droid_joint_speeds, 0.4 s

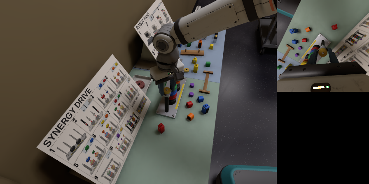R joints 24 36 86 0 58 -141, 609 -239 156, 0 0 -100, 89 46 0, 37. Torso joints 471. Camera 621 206 638, 15 -66 -73, -99 -9 -12

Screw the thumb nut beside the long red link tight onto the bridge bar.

[0.00, 0.00, -0.01, 0.00, 0.01, -0.48, 1.00, 0.000]
